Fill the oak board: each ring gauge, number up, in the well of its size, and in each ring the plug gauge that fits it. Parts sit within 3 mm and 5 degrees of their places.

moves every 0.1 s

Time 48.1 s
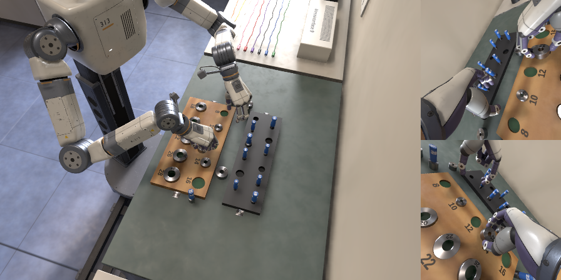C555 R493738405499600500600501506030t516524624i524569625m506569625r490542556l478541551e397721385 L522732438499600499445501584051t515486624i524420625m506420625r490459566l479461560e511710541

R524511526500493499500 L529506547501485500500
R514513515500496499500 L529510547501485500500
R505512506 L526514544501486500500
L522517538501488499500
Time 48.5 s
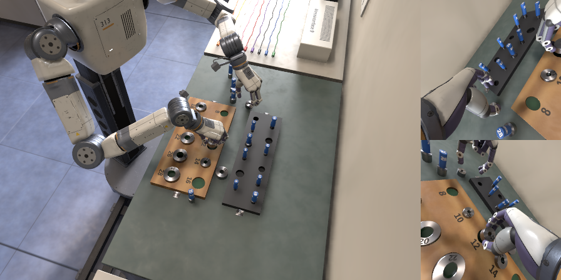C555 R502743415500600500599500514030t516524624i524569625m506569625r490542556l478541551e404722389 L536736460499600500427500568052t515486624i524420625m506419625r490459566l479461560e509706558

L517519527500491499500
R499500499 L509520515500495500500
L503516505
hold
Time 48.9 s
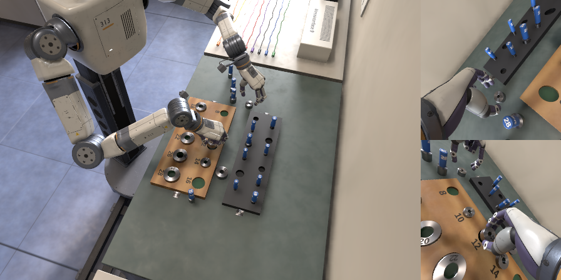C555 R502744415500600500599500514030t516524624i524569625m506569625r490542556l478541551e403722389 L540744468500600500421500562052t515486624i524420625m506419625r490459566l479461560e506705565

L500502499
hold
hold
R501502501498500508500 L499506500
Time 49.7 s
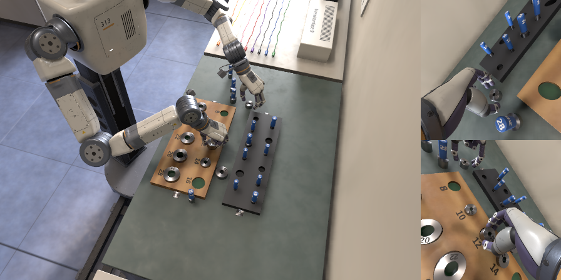C555 R502746415487599496598514513030t516524624i524569625m506569625r490542556l478541551e410720390 L540750468499600500421500562045t515482624i524422625m506421625r490460566l479461559e504707565

R504501501 L499507500t500496500i500505500m500505500l500500501
R503500501500500498500 Lt500496500i500505500m500505500
R500502500500500495500 Lt500496500i500505500m500504500r500499500
R497503499501500491500 L500500500t500496500i500505500m500505500
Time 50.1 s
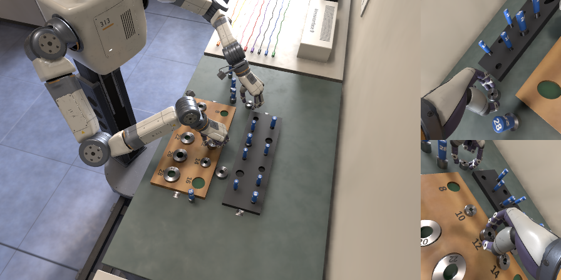C555 R502747415491600497599510514030t516524624i524569625m506569625r490542556l478541551e409720390 L540751468500600500422500562034t515477624i524429625m506428625r490460566l478461560e504707565

R495503499502500489500 Lt500496500i500505500m500504500
R496502499501500492500 Lt500496500i500505500m500504500
Lt500496500i500505500m500504500
Lt500501500i500501500m500504500
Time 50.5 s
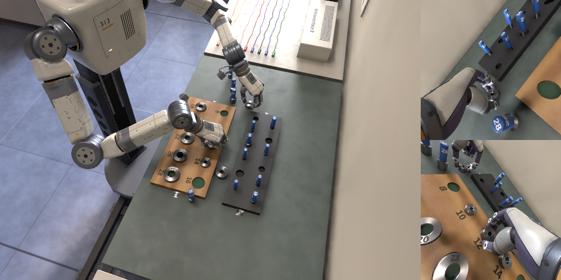C555 R502748415500600498599500514030t516524624i524569625m506569625r490542556l478541551e402723390 L540751468500600500421500562027t515475625i524433626m506433625r490459566l478461560e504707565

Lm500502500
Lt501491498i499505499m500502499r500500499l500500499
R500501500t500510498i499495499m500495499 Lt501482496i499508498m500504498r500500497l501500497
Rt500499500i500499500m500499500 Li499508498m500505498
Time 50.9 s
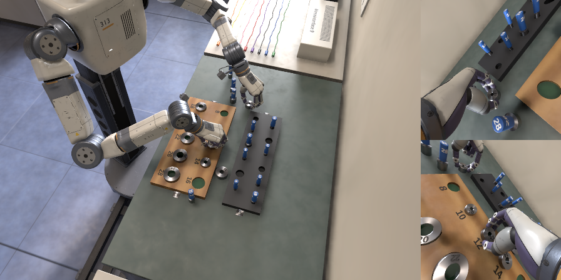C555 R502748415500600498599500514031t516523624i524569625m506570625r490542556l478541551e402723390 L540751468500600500421500562025t515474624i524434626m506433625r490460564l479461558e504707565

R500502500t500498500i500502500m500502500 Li499508498r500500497l501499497
Rt500496500i500505500m500504500 Li499509498m500506498r500500497l501500497
Rt500491500i500512500m500511500r500499502l500499501 L500495500500502500500
Rt500487500i500515500m500511500r501497503l501497503 L500487499500506500500t502485496r500500497l500500498
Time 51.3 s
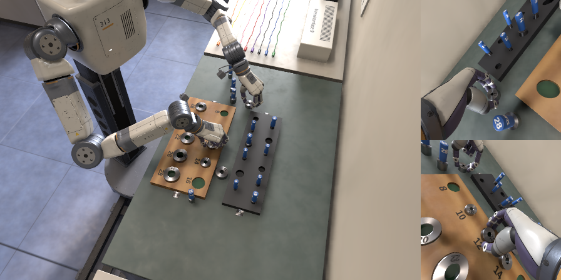C555 R502748415500600498599500514044t515517624i524576625m506577625r490541557l478541551e402723390 L540750468500600500423500564025t514473624i525434626m507433625r491460561l479461555e504707565

R499499500500496500500t500487500i499514500m500510500r500499506l501498505 L497475498500509500500
R499495500500488500500t500494500i499510500m501506500r500500504 L492463495500512500500r500500497l500500498
R500488499500482500500t499500500i499503500r500499503 L481460490500514500500t503483495i498510497m499507497l500499498
R501482497501480500500t500503500i500497500m500499500r500500502l500501503 L470465484500516500500t503481494m499508497r499499498l500499498
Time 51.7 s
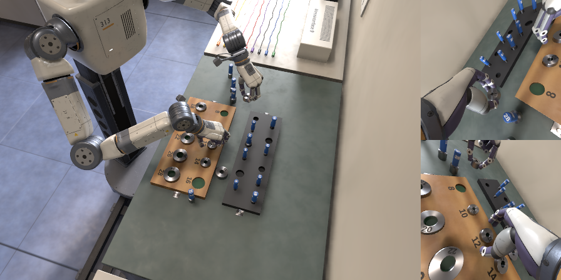C555 R502745415500600498595500531062t515509624i523587625m507584625r490540562l479539556e403720387 L535736465500600500435500576024t515473624i525434626m506434625r491460558l479460553e508702565

R503480490501480501500t500498500i500499500m500503500r500500502l500500504 L460478480500518500500t503480494i497512496m499509497
R506482481501481501500r500500502l500500503 L455492477500519500500r500499499l500499499
R509487473500481500500m500503500r500500502 L459509478500518500500i498512496r500499499l500499499
R510491469500480500500r500500502 L467521482500517501500t502480494
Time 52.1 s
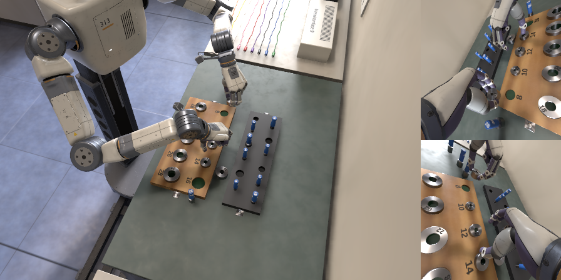C555 R504739408500600499585501553064t515507624i523586625m506587625r490540565l478539559e408713381 L519734457501600500454500589024t515473624i524434626m505434625r490459557l478459551e509704560

R510495467501480500500 L479526489500514501500
R511498466501480500500 L490524496500512500500r500499499
R510503468500480500500 L497516499499509500500
R509506471500481500500
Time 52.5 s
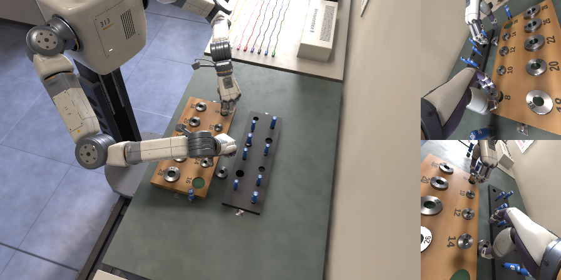C555 R509738393500600500564500577065t515507624i523586625m506587625r490540566l478539559e415705378 L514743454500600500471500596024t515473624i524434626m505434625r490458556l478458551e507707559

R507509476500481500500
R505512483500480500500 L500500500
R503513490500480500500
R502511496500480500500
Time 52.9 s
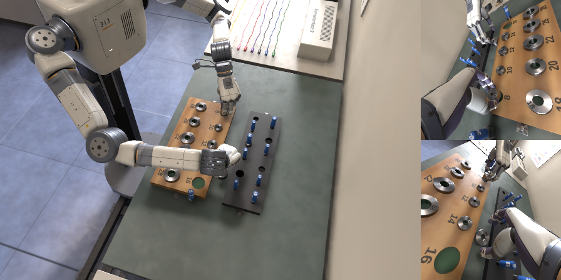C555 R510743387500600501540500591065t515507624i523586625m506587625r490540566l478539559e424699380 L514744454500600500471500596024t515473624i524434626m505434625r490458556l478458551e507707560

R501507499499484500500
R500503500
hold
R499500500500500500500
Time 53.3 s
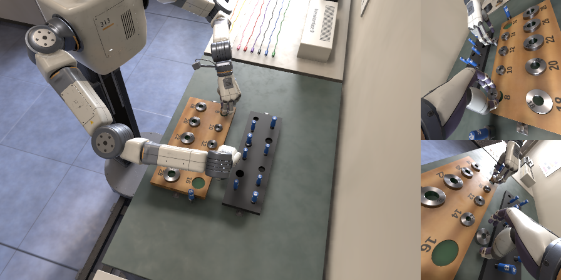C555 R511744387500600500530500595065t515507624i523586625m506587625r490540566l478539559e429697382 L514744454500600500471500596024t515473624i524434626m505434625r490458556l478458551e507707560

hold
R500501500 L500500500501500501500
R501507500 L500502500507500503500t501480494m501508497
R500512500t500501500i500499500 L500505499512500505500
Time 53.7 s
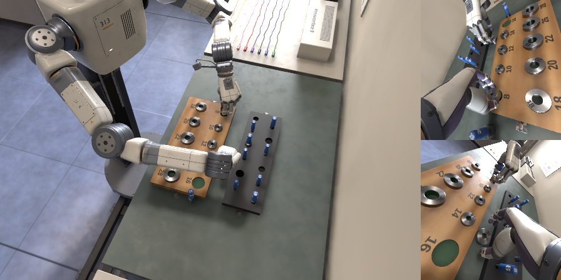C555 R511745387500600500531500595065t515507624i523586625m506587625r490540566l478539559e429697382 L514744454498600503471496596024t515473624i524434626m506434625r490458556l478458551e508707558

R500515500t500506500i500496500m500497500 L500505498510500504500
R500514499t500505500i500495500m500495500 L500504499
R500511500t500505500i500494500m500495500 L500503498
R500507501t500504500i500495500m500495500 L501501496
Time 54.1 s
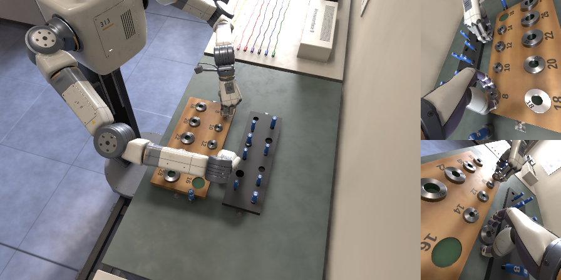C555 R511751387500600500530500595054t515512624i523580625m506582625r490540566l478539559e429698383 L514746454495599512471487595024t515473624i524434626m507434625r490458556l478458551e509708553

Rt500504500i500495500m500495500 L501501497498500499500
Rt500504500i500495500m500495500 L500501500496500498500
Rt500504500i500495500m500495500 L499503503492500497500
Rt500504500i500496500m500495500 L498504505489500497500
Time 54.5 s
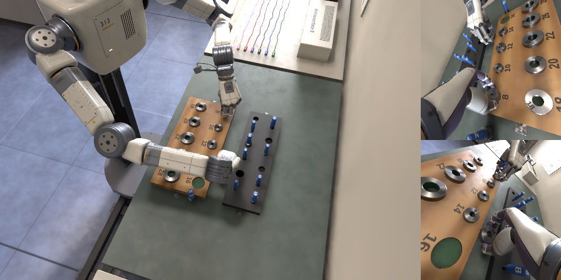C555 R511751387500600500531500595043t515517624i523574625m506576625r490540566l478539559e430698384 L514747454498600504471495596024t514473624i524435625m507434625r490458556l478458551e508708556

Rt500504500i500496500m500495500 L499503504492500498500
Rt499500500i500501500m500495500
Rt500499500i500501500m500495500
Rt500507499i500497500m500497499r500500499
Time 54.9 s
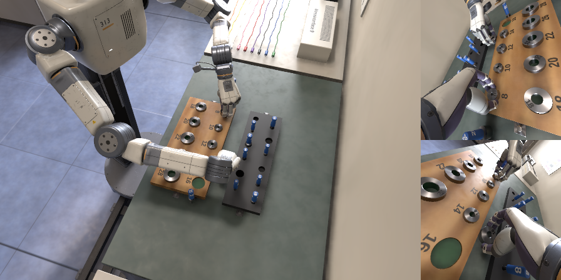C555 R511751387500600500531500595042t515516625i524574625m506572626r490540566l478539559e430698384 L514747454499600499471500596024t514473624i524435625m507434625r490458556l478458551e506708560

Rt501516497i499492499m500495498r500500497l501500497
Rt501523495i499490498m500492497 L499500500t501490498i499506499m500504499
Rt501515498i500494499m500495498r500500497 L499501500t499500500i500501500m500501500
Rm500494498r500500497l501500498 Lt500502500i500498500m500498500
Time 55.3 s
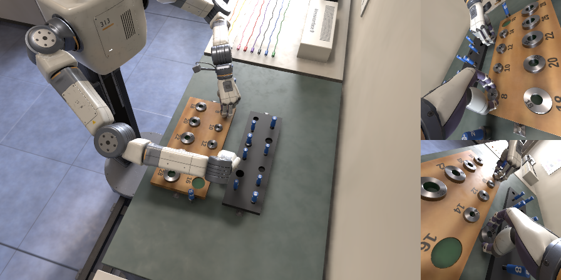C555 R511751387500600500531500595038t515519624i524572625m506572625r490540562l479539556e430698384 L514748454499600499471500596026t514474625i524434626m507433625r490458556l478458551e506708560

Ri499494499l501500498 Lt500504500i500496500m500496500
R500498500500504500500t501514497r500500497l500500498 Lt501510500i500489500m500489500r500501502l500501501
R500495500500511500500t501515497i499493499m500493498r500500497l500500498 Lt501513500i499487500m500488500r500503503l500501503
R499490500500517500500l500500498 L500495500t501513500m500492500r500502506l500501503e504495500
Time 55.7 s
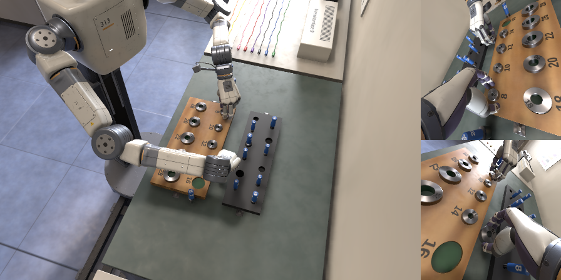C555 R511750387500600500540500592038t515519624i524573625m506572625r490539559l479539554e427700383 L514748454499600500471500596048t515485625i524422626m507422625r490460558l478459553e506708560

R499485500500519500500r500501498l500501498 L500485500t501509499i499493499r500501504l501502505
R497482498500519500500t502517496i499492498m500492497 L503472496t500501500i500499500r500500503l500500503
R494478496500519500500t502518496i499491498l500501499 L509461490500499500500t500497500i500501500r500500502l500500503
R488479494500519500500t502519496m499491497r499501499l500501499 L516458480500498500500t500492500i500505500m500505500r500500504l500500503
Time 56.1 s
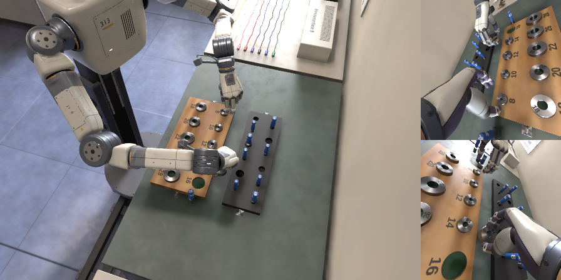C555 R509743386500600500563501578038t515520624i524573625m506572625r490540558l478541552e419703379 L516736452499600499470500595053t515488624i524420626m507421625r490460563l478460557e510705557

R483480490500519500500 L523460469500498500500t500494500i500505500l501501503
R478486488500519500500r500501499l500501499 L528468461500498500500t500495500i500505500m500505500
R476490487500519500500r500502499 L532477457500497499500t500496500i500505500m500503500
R475494487501519500500 L534486455501496499500t500496500i500503500
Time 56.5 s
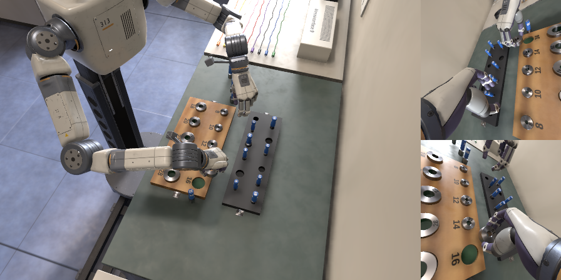C555 R500738381500600500582501558037t516520624i524573625m506572625r490542556l478542551e405706374 L528724436499600500467500594040t515481624i523426625m507427625r490460566l479461560e517703540

R475497487500519500500 L535492454500496499500t500496500i500502500m499503500
R478502488500519500500 L535498454500497499500t500499500m499500500
R481507491500519500500 L536502454500497499500
R487510493500519500500 L534506455500497499500m500499500
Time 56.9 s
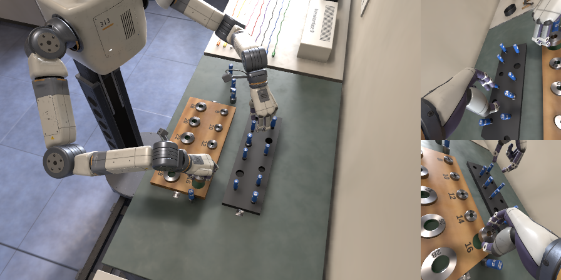C555 R491739377500600500594500534037t516520624i524573625m506572625r490543556l478542551e392709372 L542723417499600500463499593037t515479624i523427625m506427625r490460566l479461560e519700519

R492512496500519500500 L531510458500496499500
R497511498500519500500 L525514468
R499509499500519500500 L515516483
R500505501500514500500 L507514494499499499500
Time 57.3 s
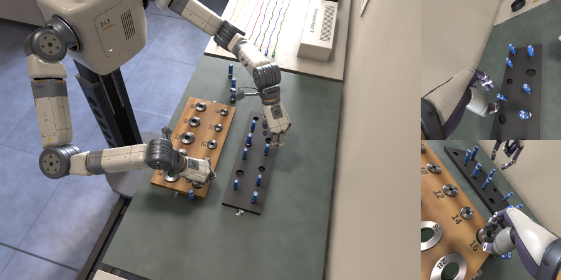C555 R490743375500600500599500511037t515520624i524573625m505572625r490543556l478542551e387712374 L551727406499600501460499592037t515479624i523427625m506427625r490460566l479461560e518696505

R500502502500507500500 L502509499
hold
hold
R500499499499500500500
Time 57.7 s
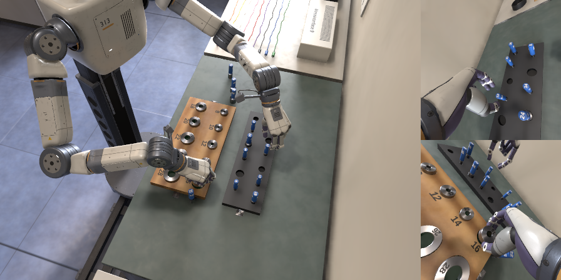C555 R490744376500600500600500504037t516520624i524573625m505572625r490543556l478542551e386713375 L551729405500600500459500591037t515479624i523427625m506427625r490460566l479461560e517697504

R500499500
hold
hold
hold
